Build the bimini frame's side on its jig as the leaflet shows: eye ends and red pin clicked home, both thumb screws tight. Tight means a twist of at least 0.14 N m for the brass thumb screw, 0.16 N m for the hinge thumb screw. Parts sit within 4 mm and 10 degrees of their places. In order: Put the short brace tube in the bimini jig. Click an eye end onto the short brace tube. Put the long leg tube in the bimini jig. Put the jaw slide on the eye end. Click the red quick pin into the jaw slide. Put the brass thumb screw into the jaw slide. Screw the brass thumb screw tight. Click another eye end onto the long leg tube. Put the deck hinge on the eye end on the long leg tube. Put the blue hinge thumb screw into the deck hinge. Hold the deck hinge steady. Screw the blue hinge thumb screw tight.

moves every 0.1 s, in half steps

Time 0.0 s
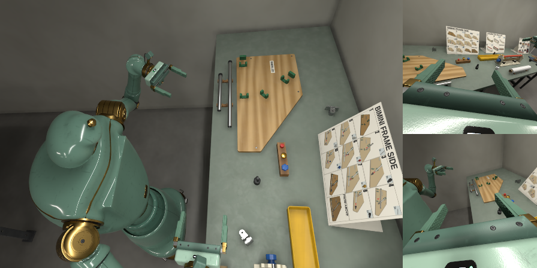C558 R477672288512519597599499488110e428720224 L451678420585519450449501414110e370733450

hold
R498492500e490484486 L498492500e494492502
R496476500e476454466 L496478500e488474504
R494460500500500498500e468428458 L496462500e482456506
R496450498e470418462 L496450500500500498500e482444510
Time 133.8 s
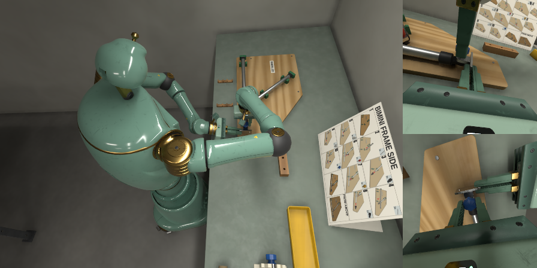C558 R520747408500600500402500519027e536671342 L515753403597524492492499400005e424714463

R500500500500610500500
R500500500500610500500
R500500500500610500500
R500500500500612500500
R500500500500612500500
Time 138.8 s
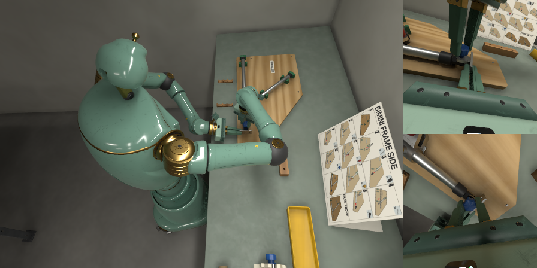C558 R521747409500600501570500428027e535681338 L515753403597524492492500400005e424714463

R498498500500610500500
R498498500500610500500
R498500500500610500500
R498500500500608500500
R498500500500608500500
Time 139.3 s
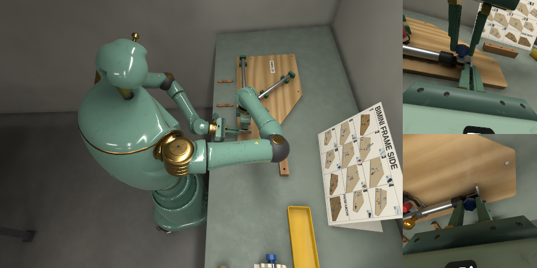C558 R521747409501600500474500403027e536677340 L515753403597524492492499400005e424714463

R498500502500608500500
R498500502500610500500
R500498502500610500500
R500498502500608500500
R500498502500608500500 L500502498
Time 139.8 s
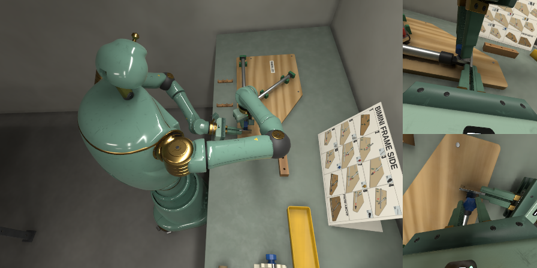C558 R521747408500600499404500472027e536673341 L515753403597524492492499400005e424714463

R500498502502610500500
R500498502502610500500e500480508
R500498502500608500500
R500500502500608500500
R502500500500608500500
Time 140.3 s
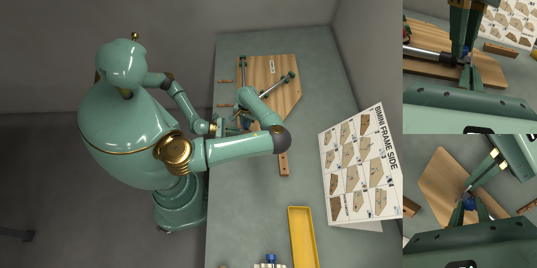C558 R520747409500600499426500568027e536668343 L515753403597524492492499400005e424714463

R502500500500610500500
R502498500500610500500
R502498500500608500500
R502500500500608500500
R502500500500602500500
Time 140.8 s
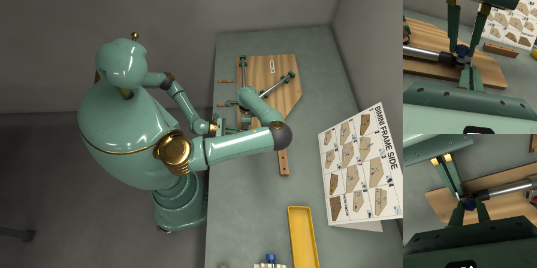C558 R520747409499600500520500598027e536664344 L516753403597524492492499400005e424714463

R502500500500564500500
R502500498500522500500
hold
hold
R500500498500500500515
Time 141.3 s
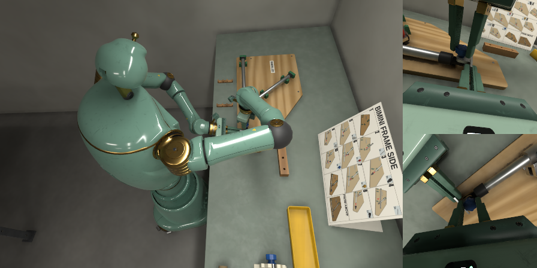C558 R520747409499600500547500588027e536663344 L516753403597524492492499400005e424714463

R500500498500500500513
hold
R500498500
R500498500500474500500
R500498500500428500500
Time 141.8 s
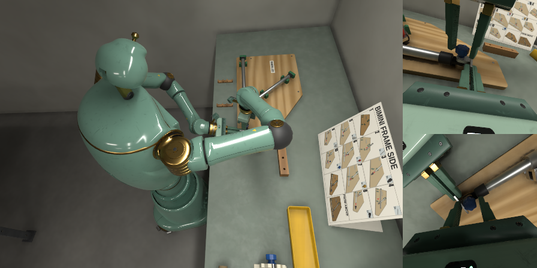C558 R520747409499600500533500594040e536663344 L516753403597524492492499400005e424714463

R498500500500396500500
R498500500500386500500
R500500500500384500500
R500500500500384500500
R500500498500384500500
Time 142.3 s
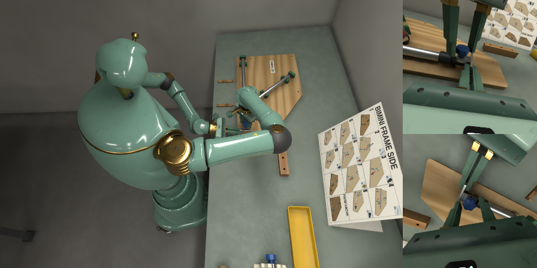C558 R520747409499600499441500581040e536668343 L516753403597524492492499400005e424714463

R500500498500384500500
R500500498500384500500
R500498500500384500500
R498500500500386500500
R500500500500384500500
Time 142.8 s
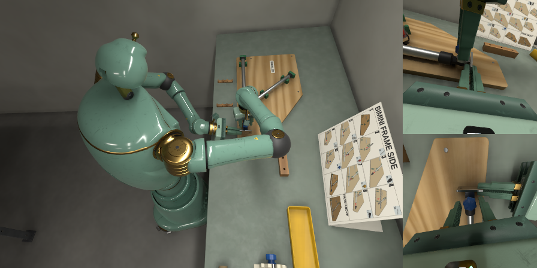C558 R521747408500600499403500475040e536673341 L516753403597524492492499400005e424714463

R500500500500384500500
R500498500500384500500
R498500500500386500500e500508496
R498500500502386500500
R498500498502384500500
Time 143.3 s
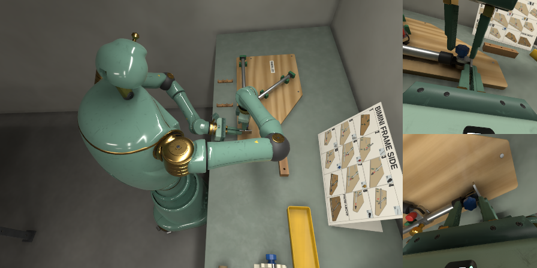C558 R521747409500600500478500402040e536677340 L515753403597524492492499400005e424714463

R498500498500384500500
R500498500500384498500
R500498500500384500500
R500500500500386500500
R500500500500386500500
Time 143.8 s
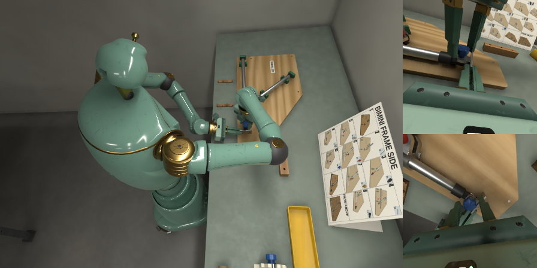C558 R521747409500600500576500436040e535681338 L515753403597524492492499400005e424714463

R500498502502384500500
R498500502502384500500
R500500500500410500460
R498500500500458500500
R500498500500490500500
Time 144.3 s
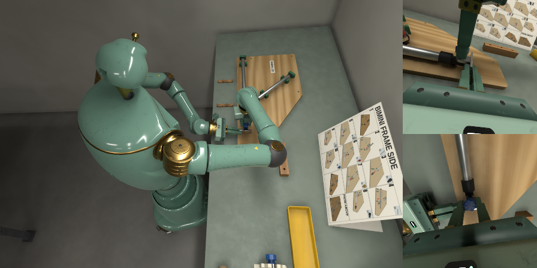C558 R520747409500600501600500503027e534684338 L515753403597524492492499400005e424714463

hold
R500498500500526500500
R500498500500574500500
R500498500500606500500
R500498500500614500500
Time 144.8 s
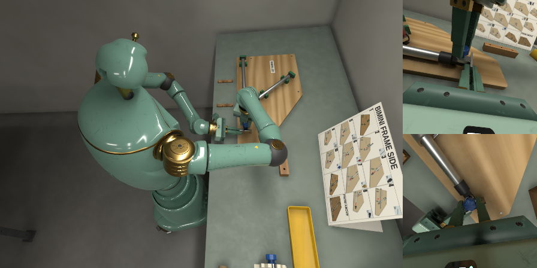C558 R521747409500600501586500449027e535683338 L515753403597524492492499400005e424714463

R500498500500616498500
R498498500500616500500
R498498500500614500500
R498498500500616500500
R498498500500616500500
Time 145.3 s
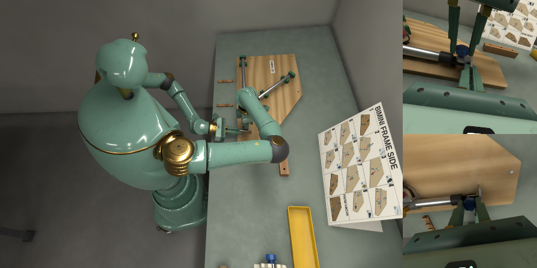C558 R521747409501600500494500400027e535679339 L515753403597524492492499400005e424714463

R500498500500616500500
R500498500500616500500
R500498500500616500500e502478508
R500498500500616500500
R500498500500616500500
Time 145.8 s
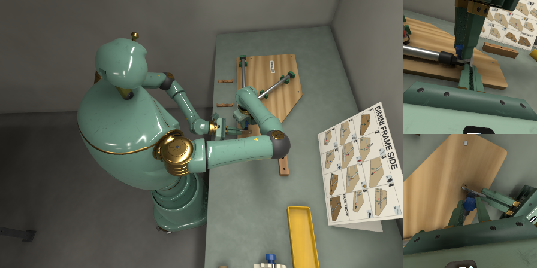C558 R521748408501600499408500460027e536674341 L515753403597524492492499400005e424714463

R498498500500616500500
R498498500500614500500
R498498500500616502500
R498498500500616502500
R498498500500616500500
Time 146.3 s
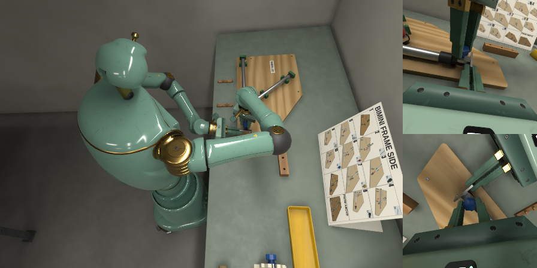C558 R520748408500600499422500562027e536670342 L515753403597524492492499400005e424714463

R500498500500616500500
R500500500502616500500
R500500500502616500500
R500500500500616500500
R500500500500616500500
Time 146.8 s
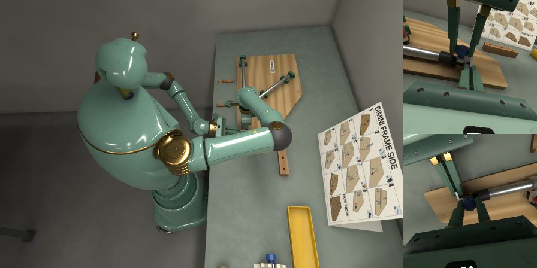C558 R520748409499600500520500598027e536665344 L515753403597524492492499400005e424714463

R500500500500590500500
R500500500500542500500
R500500500500510500500
hold
hold
R500500500500500500514
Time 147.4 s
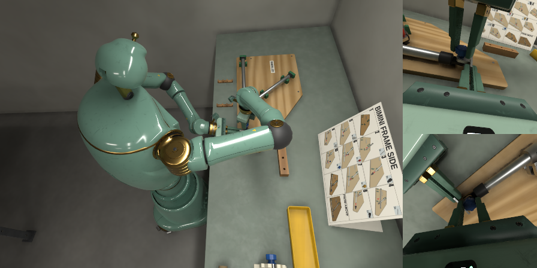C558 R520748409499600500548500588027e536664344 L515753403597524492492499400005e424714463

R500500500500500500513
hold
hold
R498498500500474500500
R498498500500428500500
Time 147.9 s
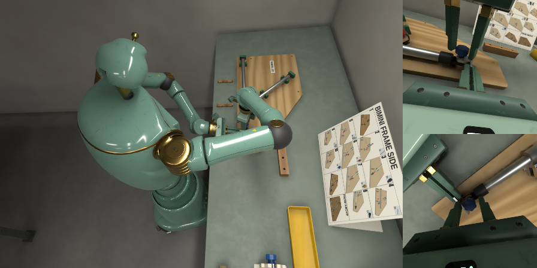C558 R520748409499600500546501589040e536664344 L515753403597524492492499400005e424714463

R500500498500396500500
R500500498502386500500
R498498498500384500500
R498498500500384500500
R500500500500384500500
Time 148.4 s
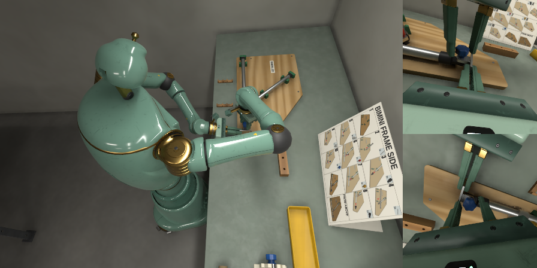C558 R520748409499600499442500582040e536669343 L515753403597524492492499400005e424714463

R502500500500384500500e500510498
R500500500500386500500
R500498500500386500500
R500498500500384500500
R500500500500384500500
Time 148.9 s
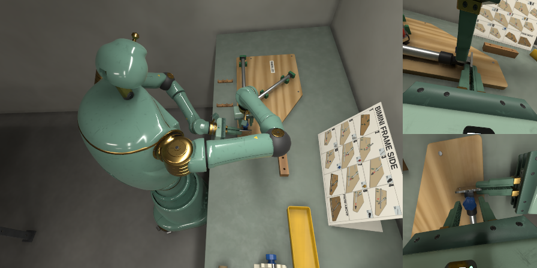C558 R520747409500600499401500486040e536673342 L515753403597524492492499400005e424714463

R500500500500386500500
R500500500500384498500
R500500500502384500500
R498500498500384500500
R500498498500386500500
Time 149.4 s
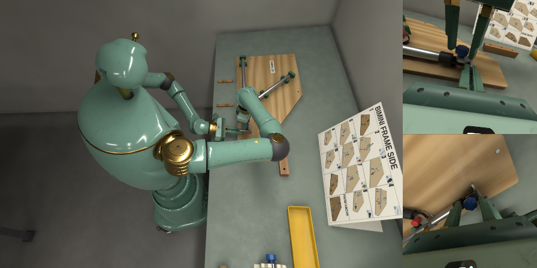C558 R521748409500600500467500406040e536677340 L515753403597524492492499400005e424714463

R500498500500386500500
R500500500500384500500
R500500500502384500500
R500500500502386500500
R498500500500384498500
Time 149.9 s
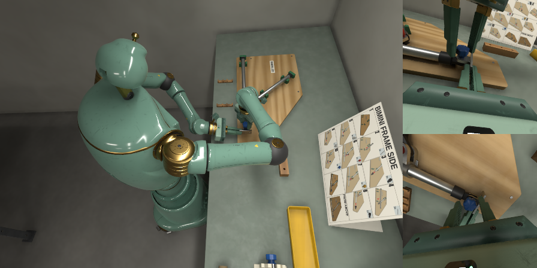C558 R521748409500600501568500427040e535681338 L515753403597524492492499400005e424714463

R498500500500384498500
R498498500500384500500
R498498498500412500460
R500500500500458500500
hold
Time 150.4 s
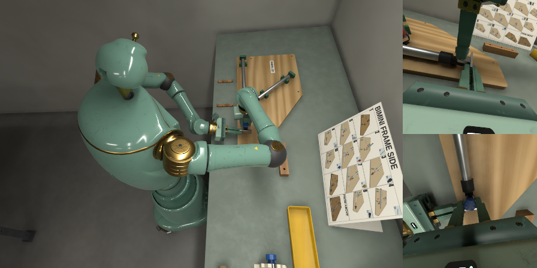C558 R520747409500600501600500502027e534684338 L515753403597524492492499400005e424714463

hold
R500500500500526500500
R500500500500572500500
R500500500500604500500
R500500500500614500500
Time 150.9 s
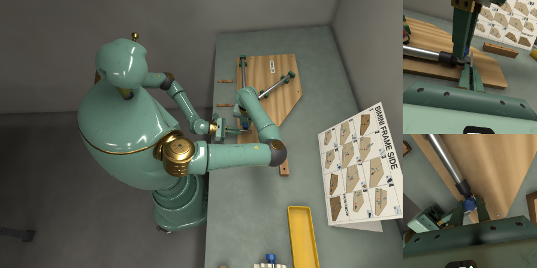C558 R521747409500600500591500457027e534683338 L515753403597524492492499400005e424714463

R500500500500616500500
R498500500500616500500e504480506
R498500500500614500500
R498500500500614500500
R498500500500616500500
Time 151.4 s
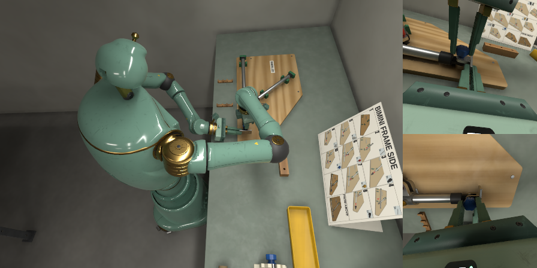C558 R521747409501600500504500400027e535678339 L515753403597524492492499400005e424714463

R498500500500616500500
R498500500500616500500
R500500500502616500500
R500500500502616500500
R500500502500616500500
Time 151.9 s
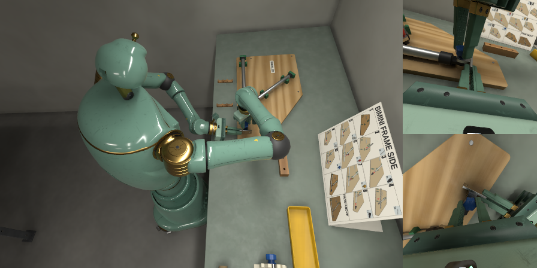C558 R521748408501600499413500451027e536674341 L515753403597524492492499400005e424714463

R500500502500614500500
R500500502500614500500
R500500502502616500500
R500500502502616500500
R500500502500616500500
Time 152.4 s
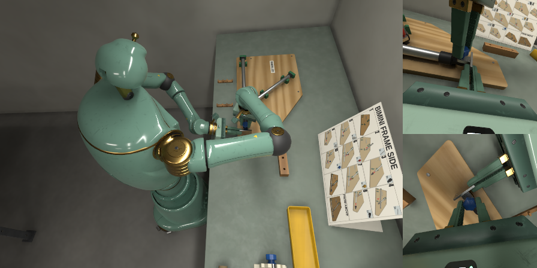C558 R520748408500600499416500554027e536670342 L515753403597524492492499400005e424714463

R500500502500614500500
R500500502502616500500
R500500502502616500500e500478506
R500500502500616500500
R500500502500616500500
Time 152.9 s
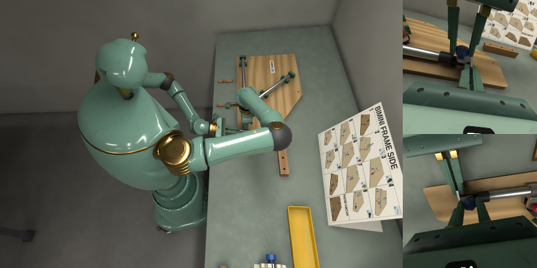C558 R520748409499600500509500600027e536665344 L515753403597524492492499400005e424714463

R500500500500590500500
R500500500502542500500
R500500500500510500500
hold
hold
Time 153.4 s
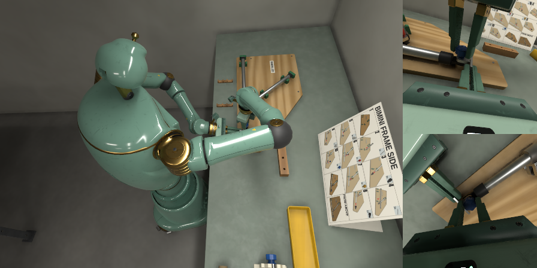C558 R520748409499600500548500588027e536663345 L515753403597524492492499400005e424714463

R500500500500500500515
R500500500500500500513
hold
hold
R500498500500474500500
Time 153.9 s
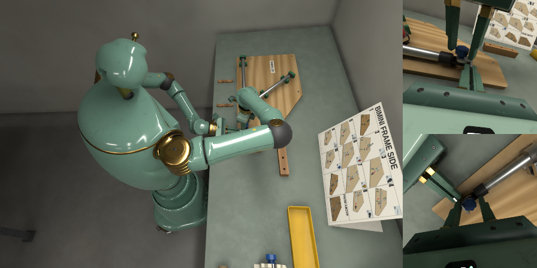C558 R520748409499600500548500588040e536663345 L515753403597524492492499400005e424714463

R500500500500430500500
R500500498500400500500
R500500498500392500500
R500500500500390500500
R500500500500388500500
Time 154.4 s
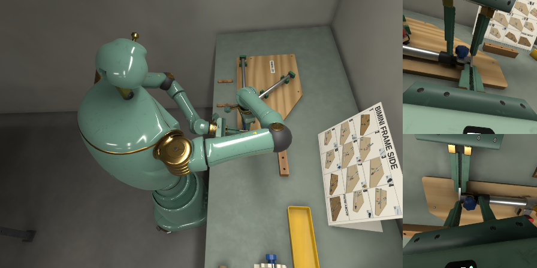C558 R520748409500600500464500593040e536667343 L515753403597524492492499400005e424714463

R500500500500388500500
R498500498500390500500
R500500498500390500500
R500498500500390500500
R500498500500390500500
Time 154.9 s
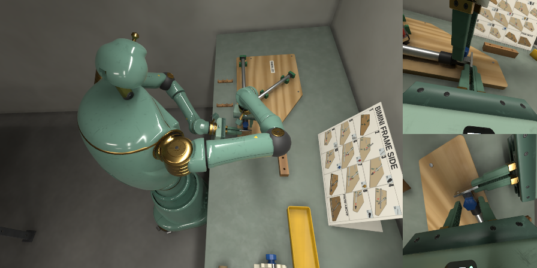C558 R521748409500600500401500515040e536672342 L515753403597524492492499400005e424714463

R500500500500390500500
R500500500500388500500
R500500502500388500500
R498500500500390498500
R498500500500390498500
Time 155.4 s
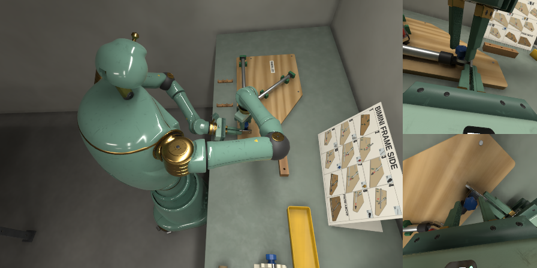C558 R521748409501600500437500422040e536676340 L515753403597524492492499400005e424714463

R500500500500390500500
R500500500500390500500
R500498500500390500500
R498498498500388500500
R500500498500414500460
